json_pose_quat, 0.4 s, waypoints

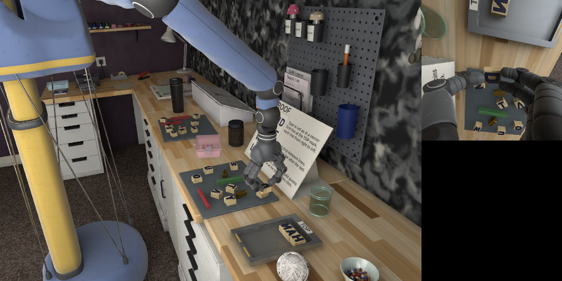R 559 -785 839, 0 0 -100, -100 3 0, 28, tips 0 -25 159, 15 25 160, -15 25 161. Base. Camera -36 -1573 1460, 41 82 -41, 89 -46 -4
{"arm": {"position": [0.559, -0.785, 0.839], "rotation": [0.000, -0.695, 0.719, 0.003], "gripper": 0.028, "thumb": [0.000, -0.025, 0.159], "index": [0.015, 0.025, 0.160], "middle": [-0.015, 0.025, 0.161]}, "base": [0.000, 0.000, 0.000]}

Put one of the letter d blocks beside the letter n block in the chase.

{"arm": {"position": [0.549, -0.882, 0.811], "rotation": [-0.001, -0.660, 0.751, -0.001], "gripper": 0.014, "thumb": [0.000, -0.016, 0.155], "index": [0.015, 0.019, 0.158], "middle": [-0.015, 0.018, 0.158]}}
